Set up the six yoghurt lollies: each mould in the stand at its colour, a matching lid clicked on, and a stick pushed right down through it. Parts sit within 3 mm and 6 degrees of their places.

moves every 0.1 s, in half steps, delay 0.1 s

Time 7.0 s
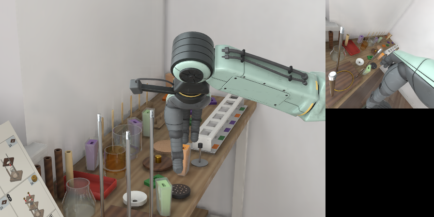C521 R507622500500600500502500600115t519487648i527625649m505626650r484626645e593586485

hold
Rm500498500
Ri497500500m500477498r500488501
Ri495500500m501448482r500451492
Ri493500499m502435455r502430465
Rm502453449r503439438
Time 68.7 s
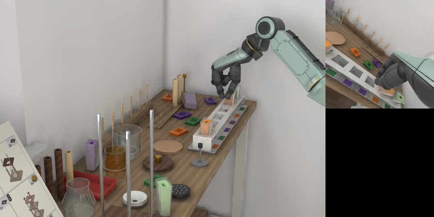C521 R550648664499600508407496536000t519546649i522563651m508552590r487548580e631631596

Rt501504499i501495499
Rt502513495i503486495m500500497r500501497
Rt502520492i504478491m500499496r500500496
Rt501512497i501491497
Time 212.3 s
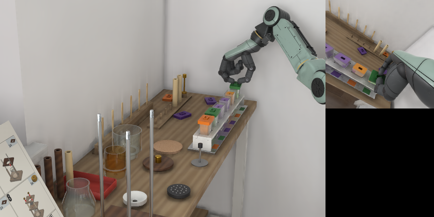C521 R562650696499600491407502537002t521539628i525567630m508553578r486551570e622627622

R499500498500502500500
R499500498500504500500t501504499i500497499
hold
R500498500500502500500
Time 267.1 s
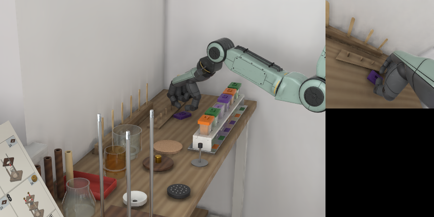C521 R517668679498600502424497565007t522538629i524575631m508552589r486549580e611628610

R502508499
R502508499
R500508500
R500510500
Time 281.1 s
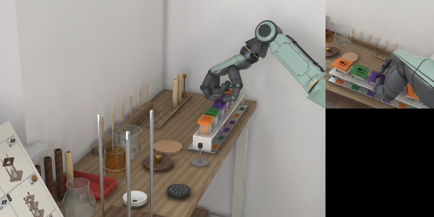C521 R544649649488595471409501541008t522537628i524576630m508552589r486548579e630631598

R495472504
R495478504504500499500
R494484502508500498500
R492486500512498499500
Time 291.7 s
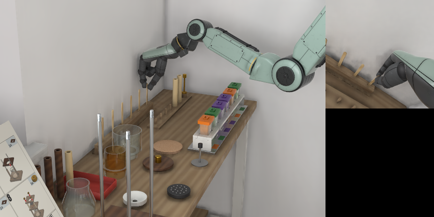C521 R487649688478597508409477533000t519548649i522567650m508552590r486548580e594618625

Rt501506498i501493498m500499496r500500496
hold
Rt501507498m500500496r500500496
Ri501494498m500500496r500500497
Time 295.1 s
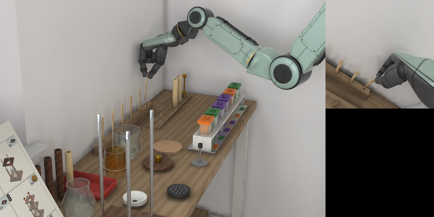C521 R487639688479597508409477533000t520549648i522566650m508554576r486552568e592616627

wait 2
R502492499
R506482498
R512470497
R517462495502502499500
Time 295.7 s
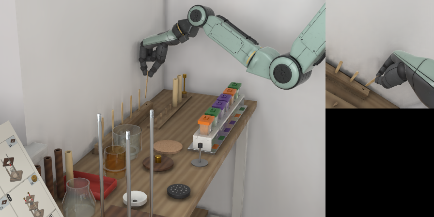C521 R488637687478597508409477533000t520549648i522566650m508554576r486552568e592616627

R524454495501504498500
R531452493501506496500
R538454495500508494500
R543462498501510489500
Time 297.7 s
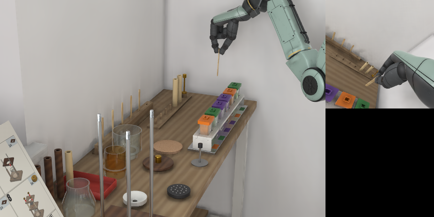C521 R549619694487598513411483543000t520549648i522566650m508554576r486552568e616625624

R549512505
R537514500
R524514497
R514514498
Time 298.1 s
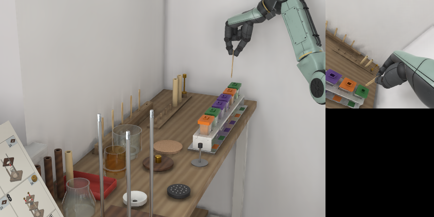C521 R561621695487598512411483543000t520549648i522566650m508554576r486552568e622627621

R506508498
hold
R500500500
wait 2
R501502502
R499504504498500499500
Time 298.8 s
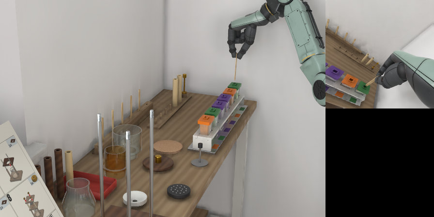C521 R563623694488599512411484543000t520549648i522566650m508554576r486552568e623627620

R499506504496500499500
R499508504
R501508502
R500508500
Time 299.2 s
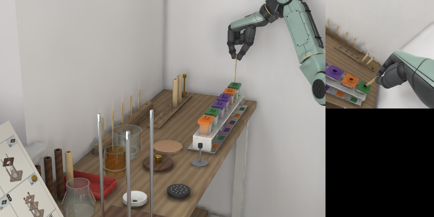C521 R562624695488599510411485543000t520549648i522566650m508554576r486552568e623627620

R500508500
R500510500
R500510500
R500510500
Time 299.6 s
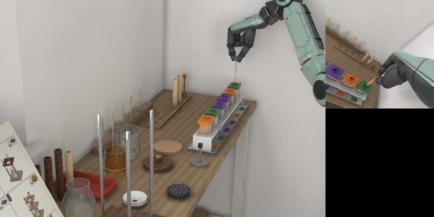C521 R562626695488599510411485543000t520549648i522566650m508554576r486552568e623628619

R500510500
R500508500
R500508500
R500510500
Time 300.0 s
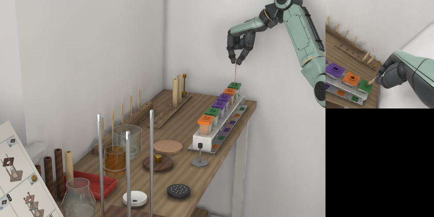C521 R562628695488599510411485543000t520549648i522566650m508554576r486552568e624628618

R500510500
R500510500
R500510500
R500510500
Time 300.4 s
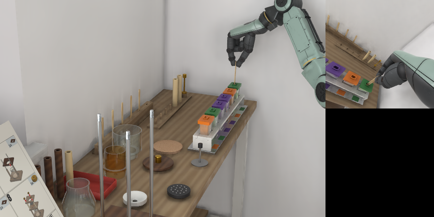C521 R562630695488599510411485543000t520549648i522566650m508554576r486552568e624628617

R500510500
R500510500
R500508500
R500508500
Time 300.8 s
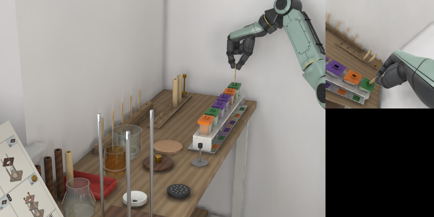C521 R562633696488599510411485543000t520549648i522566650m508554576r486552568e625629616

R500508500
R500508500
R500510500
R499510498
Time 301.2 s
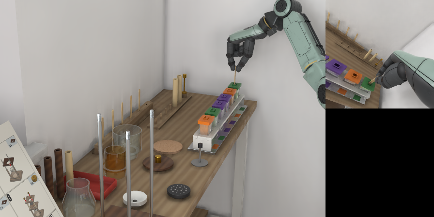C521 R562635696488599510411485543000t520549648i522566650m508554576r486552568e625629614

R499510498
R500510500
R500510500
R500510500
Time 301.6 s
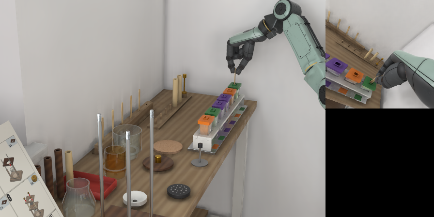C521 R562637695488599510411485543000t520549648i522566650m508554576r486552568e626629613

R500510500
R500508500
R500508500
R500510500
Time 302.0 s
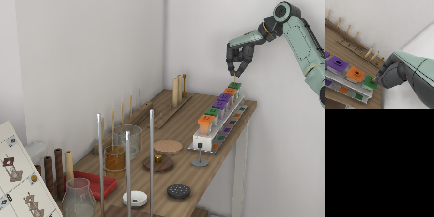C521 R562639695488599510411485543000t520549648i522566650m508554576r486552568e626629612

R500510500
R500510500
R502508499
R500500500
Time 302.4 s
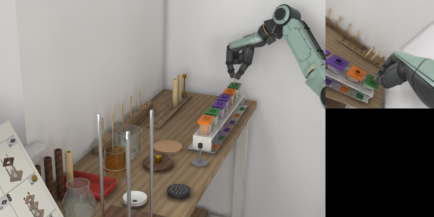C521 R562641695488599510411485543000t520549648i522566650m508554576r486552568e626630611

hold
hold
hold
hold
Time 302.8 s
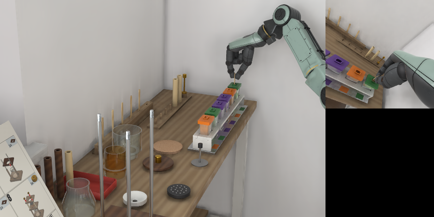C521 R562641695488599510411485543000t520549648i522566650m508554576r486552568e626630611

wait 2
R502502499
R501504498
R499506498
hold
R500506500498500499500
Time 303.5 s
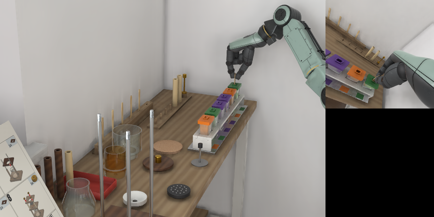C521 R562641695488599511411485543000t520550648i522566650m508554576r486552568e627630611

hold
hold
R500504500
R500506500
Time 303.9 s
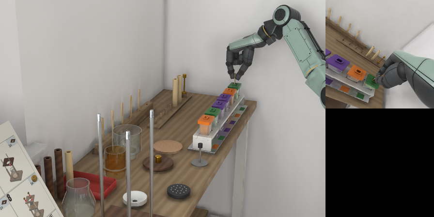C521 R562642695489599510411486543000t519550648i522566650m508554576r486552568e626630611

hold
hold
R500504500
Rt503506498
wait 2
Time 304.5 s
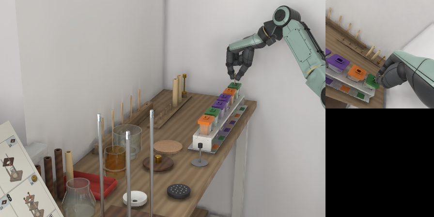C521 R563642695489599510411486543000t520550648i522566650m508554576r486552568e626630611

Rt502508498i501491497r500499500
Rt503515495i503484494m500499501r500499501
Rt504520492i504479491
Rt504520492
Ri503479491m500500499r500500499
hold
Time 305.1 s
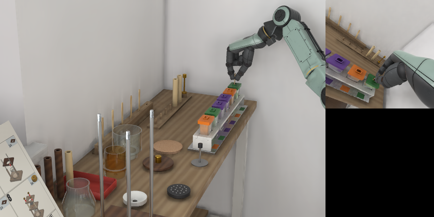C521 R563642695489599510411486543000t521551648i524565650m508553577r486551568e626630611

hold
R500504500
R500506500
R500508500
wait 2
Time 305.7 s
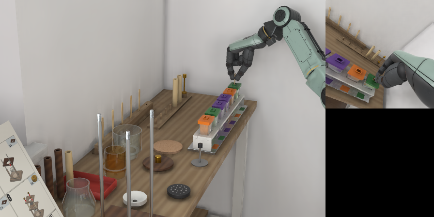C521 R563642695488599510411485543000t521551648i524565650m508554576r486551567e627630611

hold
R500510500
hold
R499508498
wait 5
R500510500t505525489i503473487
R500512500t506526488i504472486
hold
hold
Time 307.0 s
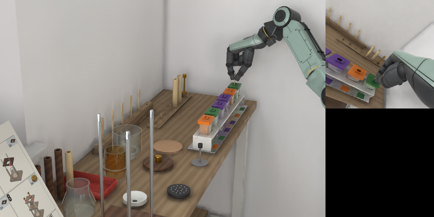C521 R563643695488599510411485543000t520551648i522565650m508554576r486551567e627630611

R500512500
R500514500
hold
R500512500
hold
hold
R500514500
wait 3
R499504502
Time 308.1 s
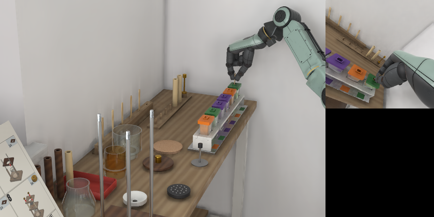C521 R562643695488599510411485543000t520551648i522565650m508554576r486551567e627630611

R500504500
R500504500
R500500500
hold
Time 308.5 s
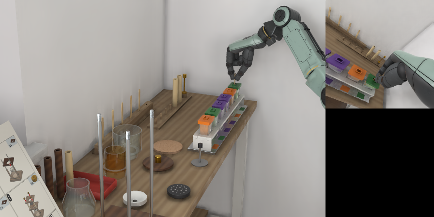C521 R563642695489599510411486543000t520551648i522565650m508554576r486551567e627630611

hold
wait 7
R500498500
R500496500
R500496500
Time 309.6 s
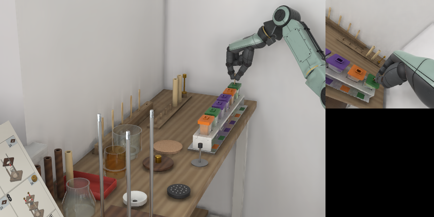C521 R562642695489599509411486543000t520551648i522565650m508554576r486551567e626630611

hold
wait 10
R500502500
R500504500
R500506500
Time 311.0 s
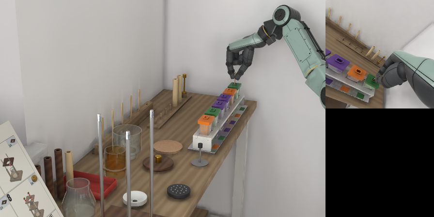C521 R562642695489599510411486543000t520551648i522565650m508554576r486551567e626630611

R500506500
R500506500
hold
hold
hold
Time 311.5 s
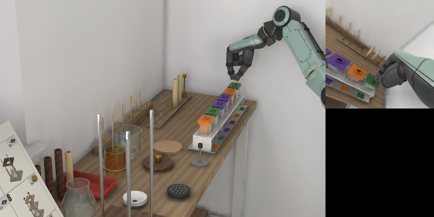C521 R562642695489599510411486543000t520551648i522565650m508554576r486551567e626630611

hold
hold
hold
R500500500
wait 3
Rt506523490i505474488
Rt503511496i502488495
Rt500499500i500501500
hold
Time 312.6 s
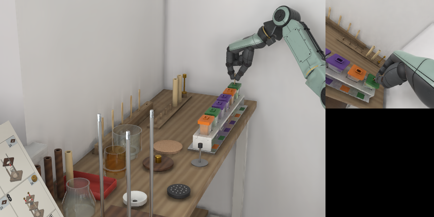C521 R562642695489599510411486543000t520550648i522566650m508554576r486551567e626630611

hold
Rt501500500i500500499
Rt501499500i500501500
Rt500496500i499504500
Rt500496500i499504500
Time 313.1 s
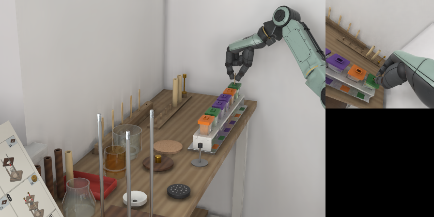C521 R562642695489599509411486543000t520548648i522569650m508554576r486551567e626630611

Rt500496500m500500501r500499501
Rt500496500i500501500m500499506r500498506
Rm500499505r500497508
Rt500497500m500499509r500498508
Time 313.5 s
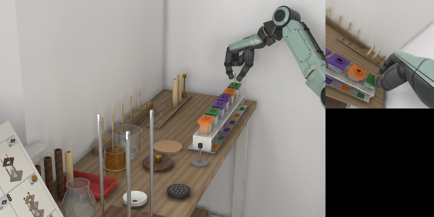C521 R562642695489599510411486543000t520543648i521572650m508553579r486549571e626630611

Rr500500506
Rm500501505r500500504
Rm500500503r500500503
R500494500m500500503
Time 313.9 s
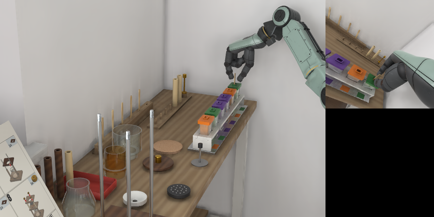C521 R562642695489599510411486543002t520541648i521571650m508553587r486548579e626630611

R500488500
R499476498
R498466499
R491466498
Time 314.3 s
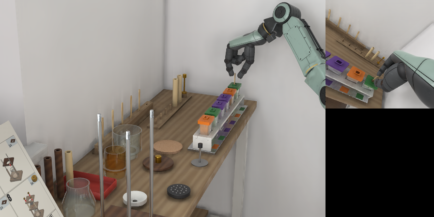C521 R562638695489599510411486543002t520541648i521571650m508552589r486548580e626629612

R486472496
R479480493500498500500
R471486492501498502500
R461492488501498502500
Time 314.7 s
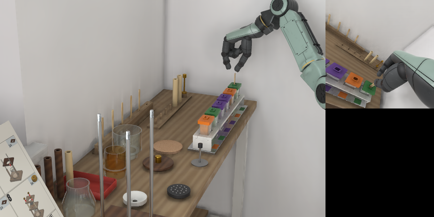C521 R559633694489599510411485543002t520541648i521571650m508552589r486548580e624629615

R450500485501498502500
R440504480499496502500
R433504478499496504500
R429502477
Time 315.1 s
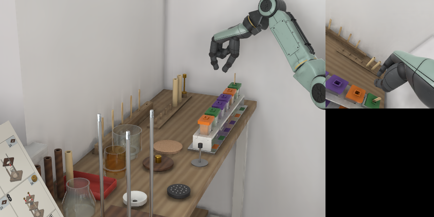C521 R544633689486599509410484541002t520541648i521571650m508552589r486548580e620628616

R431502476501498504500
R431502476501496504500
R429504477501496504500
R429504479501496504500
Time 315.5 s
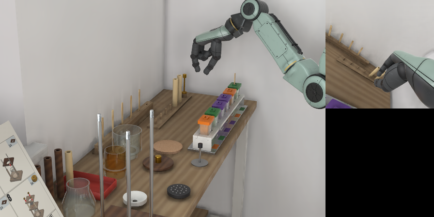C521 R531634685485598509410483539002t520541648i521571650m508552589r486548580e616627616

R429504479501496504500
R429502479499496504500
R429502477499498504500
R429502477502498506500
